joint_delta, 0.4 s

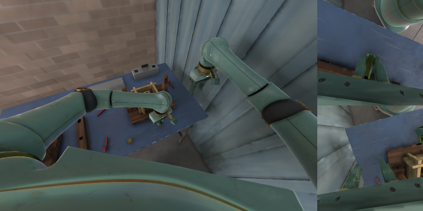R joints 67 19 -58 82 109 -134 66, 521 -119 196, 0 0 -100, -57 82 0, 45. L joints 60 20 -89 98 88 -101 154, 373 45 43, -1 0 -100, -68 73 1, 19. Torso joints 391. Base. Camera 118 11 614, 54 9 -84, 17 -99 0

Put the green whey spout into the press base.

L487497498486477516485490 B500500500
